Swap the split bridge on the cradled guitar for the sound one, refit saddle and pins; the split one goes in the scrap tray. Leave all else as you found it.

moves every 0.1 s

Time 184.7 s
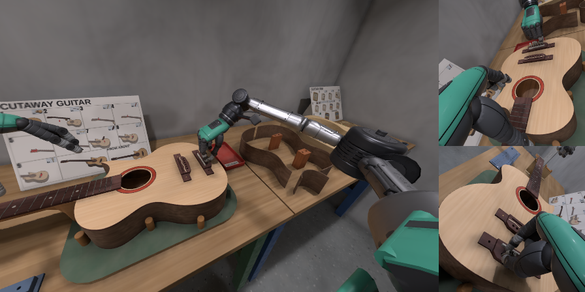C533 R495576352492600496412491452000t515536625i517557626m507545563r490543556l478542551e581540316 L418550303527596508451520415096t515512623i521394624m504394625r487393622l472396602e383558213

Rt501498500
Rt501498500i500503500
Rt500495500i500505500m500499504r500499502l500499503
Rr500498506
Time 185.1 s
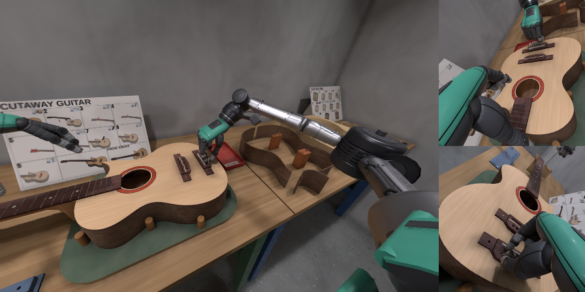C533 R495576352492600496412491452004t516533625i516561626m507544564r490542557l478541551e581540316 L418550303527596508451520415096t515512623i521394624m504394625r487393622l472396602e383558213

Rt499497500i499503500m500498505r500500505l501498506
Rm500500506r500499503
Rr500500502l500500503
Rm499501504r500500502l500500502
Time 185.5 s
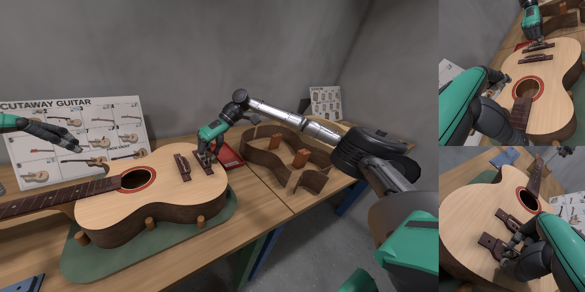C533 R495576352492600496412491452008t515530624i515564626m507543571r490541562l478540557e581540316 L418550303527596508451520415096t515512623i521394624m504394625r487393622l472396602e383558213

R500497499r500500502
R500493499m500500502r500500502
R500488499m500500502r500500502l501500501
R499486499r500500502
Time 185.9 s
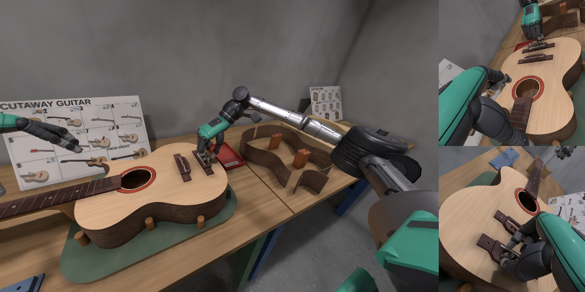C533 R495574352492600496412491452009t515530624i515564626m506544574r490541565l478539559e581540316 L418550303527596508451520415096t515512623i521394624m504394625r487393622l472396602e383558213

R497487496500501499500r500499501
R493491490501501499500r500499501
R487495481501502498500
R481497473501503498500
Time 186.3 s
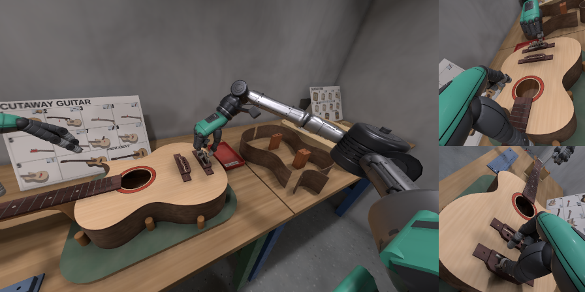C533 R492570348494600497412493454009t515530624i515564626m506544574r490540566l479539559e581538316 L418550303527596508451520415096t515512623i521394624m504394625r487393622l472396602e383558213

R477497468501503497500
R476497466502503497500e497493501
R478497468502503497500
R481497472501503498500
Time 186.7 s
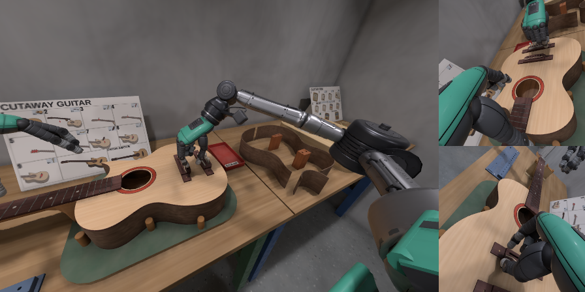C533 R484569336498600499410498457009t515530624i515564626m506544574r490540566l479539559e580536316 L418550303527596508451520415096t515512623i521394624m504394625r487393622l472396602e383558213

R486499478500502499500
R490499487500501499500
R495499493
hold
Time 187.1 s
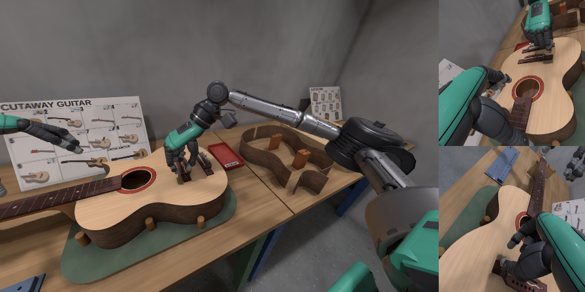C533 R478569328500600500408500460009t515530624i515564626m506544574r490540566l479539559e577536317 L418550303527596508451520415096t515512623i521394624m504394625r487393622l472396602e383558213

hold
hold
Rt500498500i500502500
Rt500490502i500513502m499501512
Rt500475502i501526502m499513534
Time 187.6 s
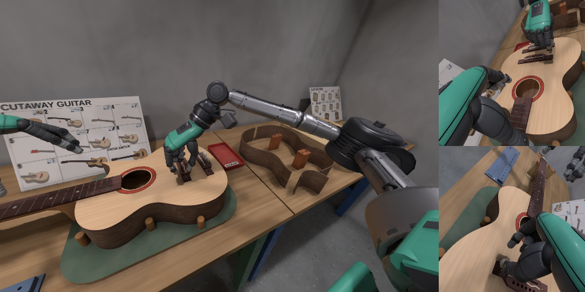C533 R478569328500600500409500460013t515527625i515568627m506543578r490540566l479539559e577536317 L418550303527596508451520415096t515512623i521394624m504394625r487393622l472396602e383558213

Rt500465499i504532499m498543546
Rt500469496i507528496m500557535
Rm501542515
Ri504507498m502524502
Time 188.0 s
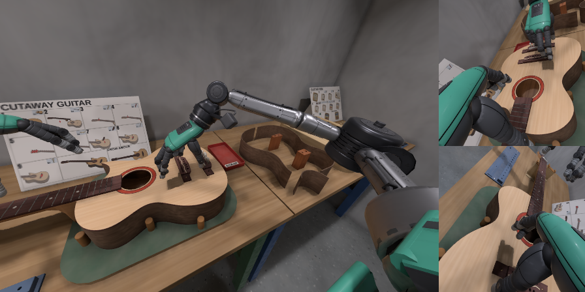C533 R478569328500600500409500460094t515491623i522604625m505596625r490540566l479539559e577536317 L418550303527596508451520415096t515512623i521394624m504394625r487393622l472396602e383558213

Rm501510500
hold
hold
hold
B502499501
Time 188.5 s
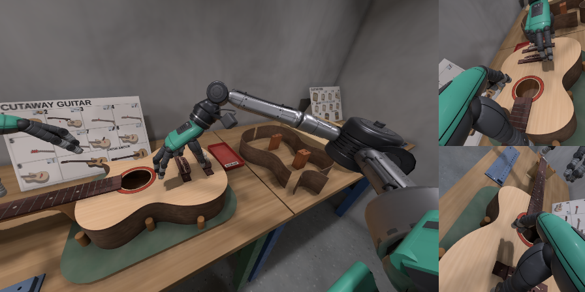C533 R478569328500600500409500460096t515488623i523605624m506606626r490540566l479539559e577536317 L418550303527596508451520415096t515512623i521394624m504394625r487393622l472396602e383558213

B508495504
B517491508
R500501503500501500500 B525486512
B530484514
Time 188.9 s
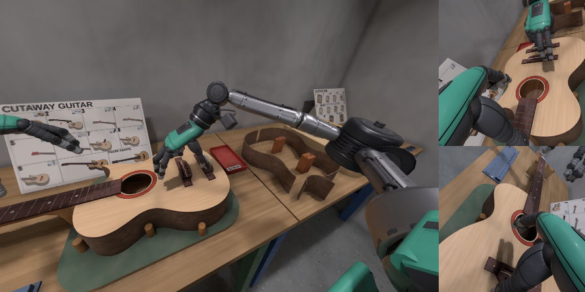C532 R478569328500600500408500460096t515488623i523605624m506606626r490540566l479539559e577536318 L418550303527596508451521415096t515512623i521394624m504394625r487393622l472396602e383559214

B530483514
B527486512
B520489509
B511494505
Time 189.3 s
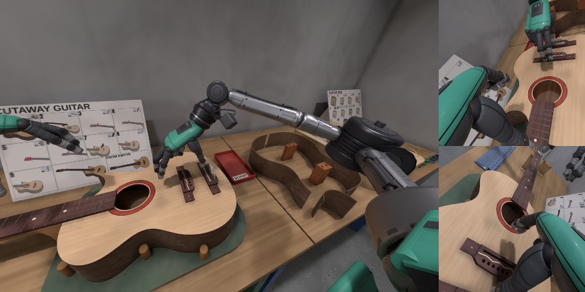C533 R478569328500600500408500460096t515488623i523605624m506606626r490540566l479539559e578536316 L418550303527596507451520415096t515512623i521394624m504394625r487393622l472396602e383558212

hold
hold
hold
hold
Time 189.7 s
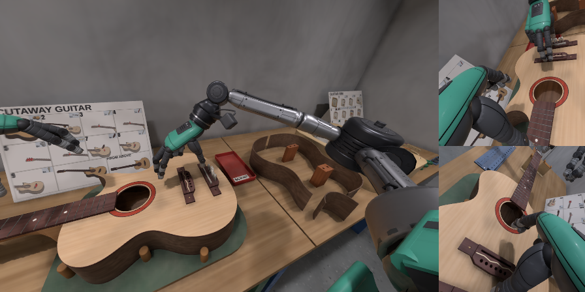C532 R478569328500600500408500460096t515488623i523605624m506606626r490540566l479539559e578536318 L418550303527596508451521415096t515512623i521394624m504394625r487393622l472396602e383558214

R500501502
hold
hold
hold
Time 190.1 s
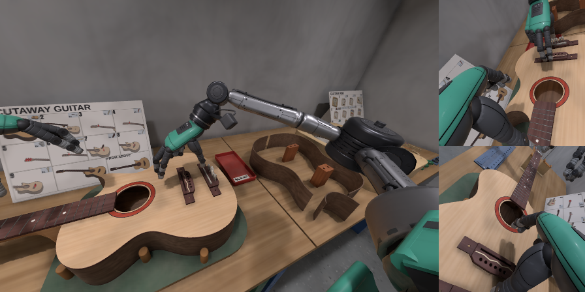C533 R478569328500600500408500460096t515488623i523605624m506606626r490540566l479539559e578536317 L418550303527596508451520415096t515512623i521394624m504394625r487393622l472396602e383558213

hold
hold
hold
hold
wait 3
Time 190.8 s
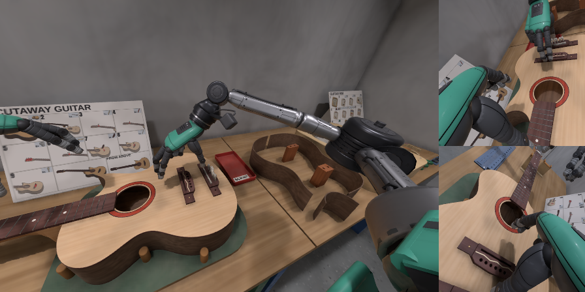C533 R478569328500600500408500460096t515488623i523605624m506606626r490540566l479539559e578536317 L418550303527596508451520415096t515512623i521394624m504394625r487393622l472396602e383558213

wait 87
R503501501t500508502i500495501m500498500
R505503502t500515502i500488501m500492500
R505507503499500501500t500517502i500485501m500489500
R504510503t500513500i500488500m500489500
